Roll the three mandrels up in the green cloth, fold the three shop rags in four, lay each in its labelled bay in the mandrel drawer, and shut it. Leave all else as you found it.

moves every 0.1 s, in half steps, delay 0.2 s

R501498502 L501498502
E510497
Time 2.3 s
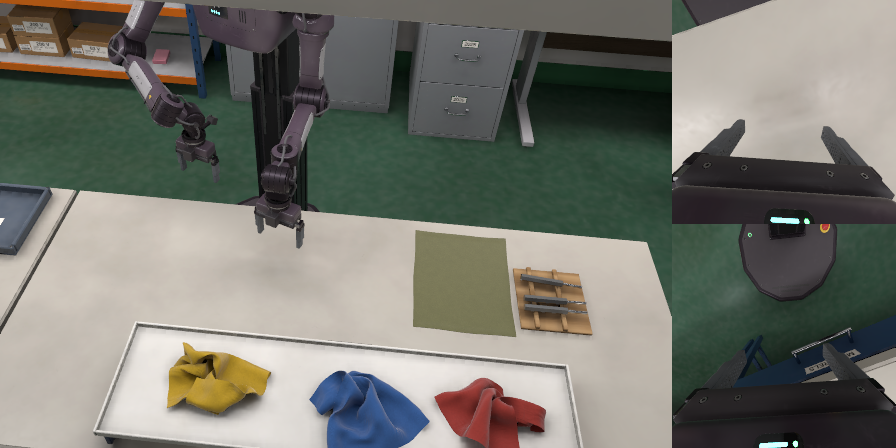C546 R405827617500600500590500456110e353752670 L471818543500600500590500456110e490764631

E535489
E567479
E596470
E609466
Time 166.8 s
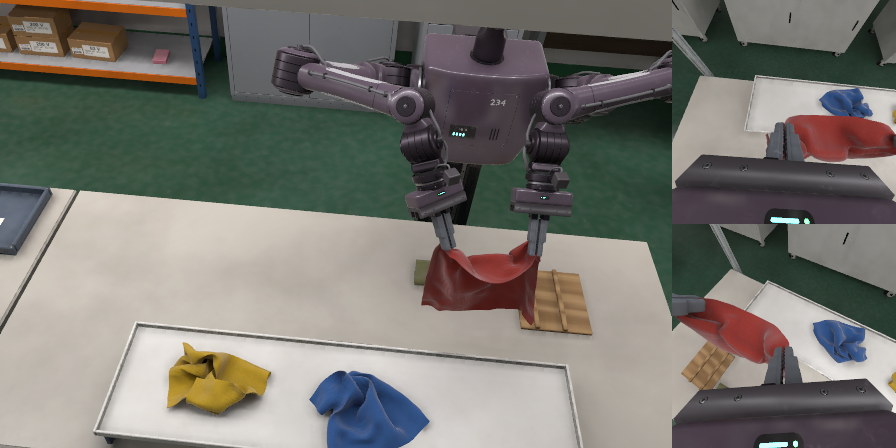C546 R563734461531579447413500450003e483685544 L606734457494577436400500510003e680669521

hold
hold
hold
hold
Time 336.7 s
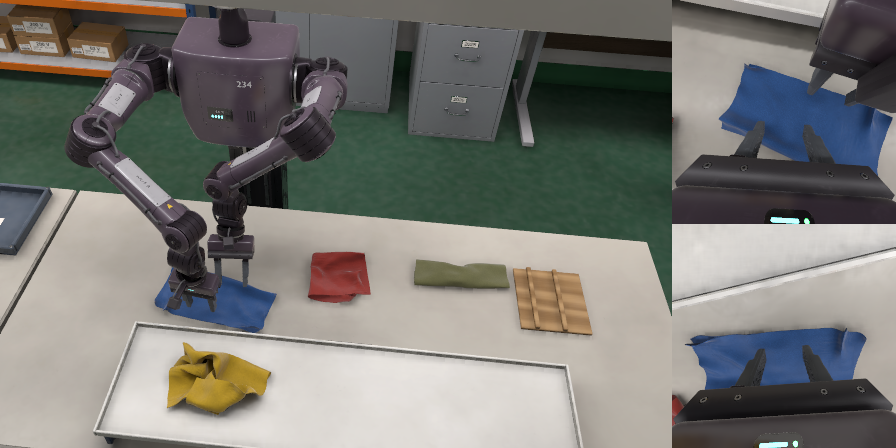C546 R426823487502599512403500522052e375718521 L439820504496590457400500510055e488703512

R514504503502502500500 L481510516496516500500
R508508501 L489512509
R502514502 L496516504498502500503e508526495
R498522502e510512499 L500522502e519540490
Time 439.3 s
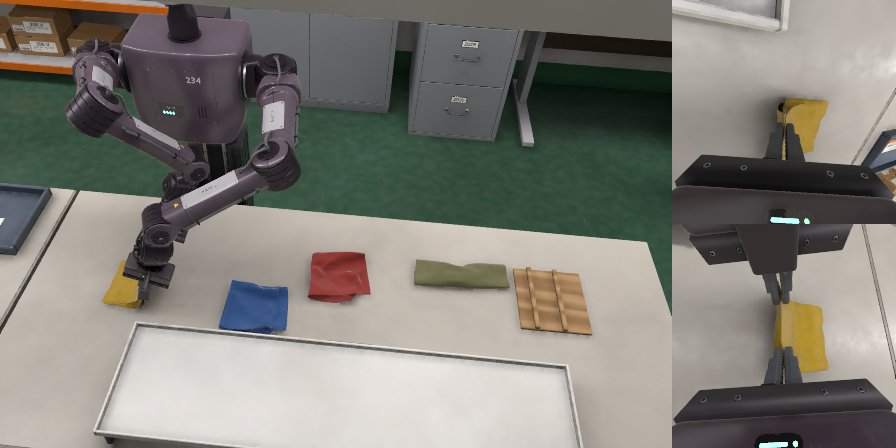C546 R392820518466582455406466509003e379705527 L390820497467593519407465508004e475725512

R524526502e508536499 L524524498
R516518502e502528498 L516516500e502502500
R508508503e498516498 L508508501e498496500
L500500500e496498498
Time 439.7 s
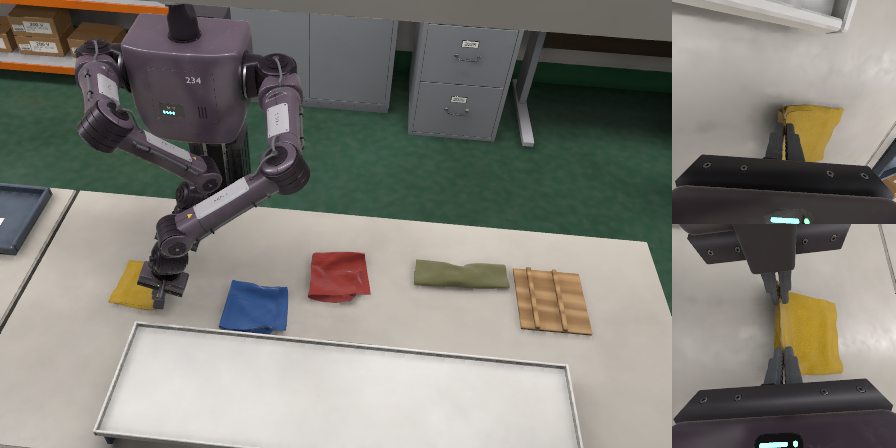C546 R398826518466582455406466508003e381713527 L396827497467593519406465508004e478727513

Le496502498
hold
R498498502500500500514 L500498500498500498515
R498498502500500500506 L500498500498500498505
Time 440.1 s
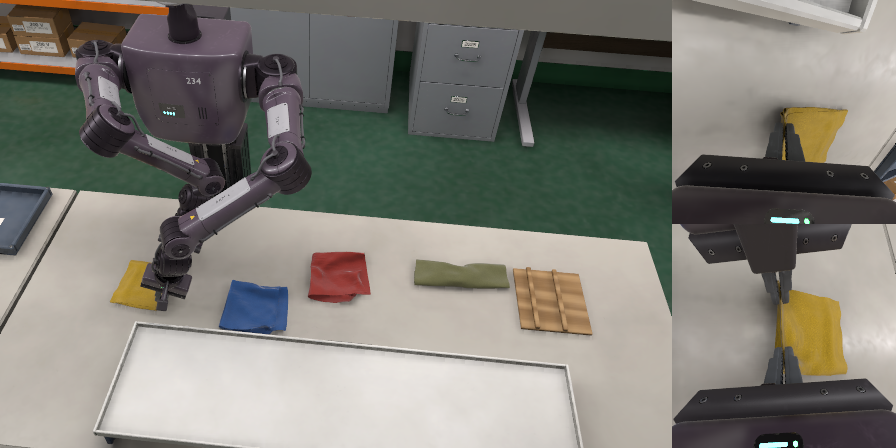C546 R398826518466582454406466508003e381714527 L396827496467593519406465508004e478726513

L498498502500500500500
hold
hold
L500498502
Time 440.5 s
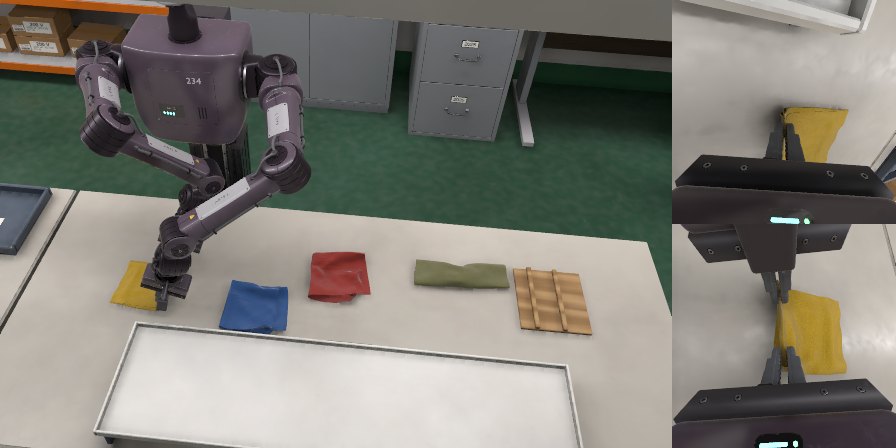C546 R398826518466582454406466508017e381714527 L396827496468593519406466508008e478726513

hold
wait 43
R500500502500500500505 L498498502500500500505
R502500502 L500500502
R504500504500500500510e492512497 L504500502500500500510
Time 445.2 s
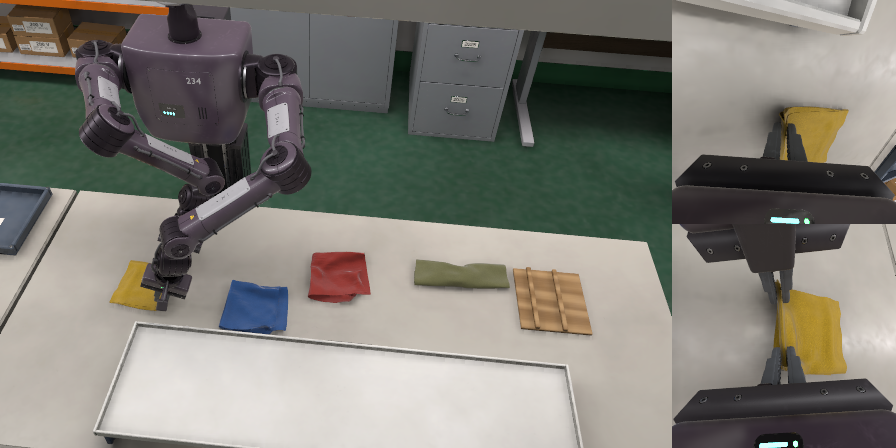C546 R398826518466582454406466508008e381714527 L396827496468593519406466508008e478726513

R504500502 L506500501
R502502502 L504500502
R504502502 L504500502
R504500502 L506500501
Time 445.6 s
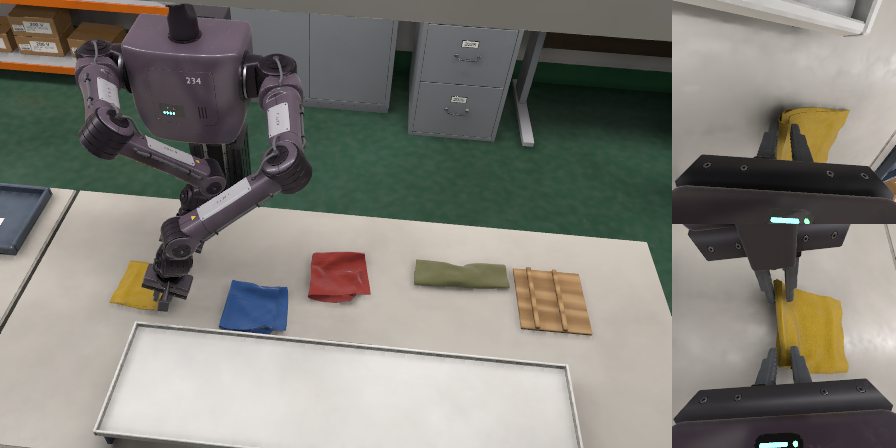C546 R399826518466582455406466508019e380716527 L397827496468593519406466508018e479726513

R506498501500500496500 L508500501498500496500
R510496499499500492504 L510496501497500492500
R514494497499500488500 L514492501499500486505
R518490498498500484500 L518486498498500484500
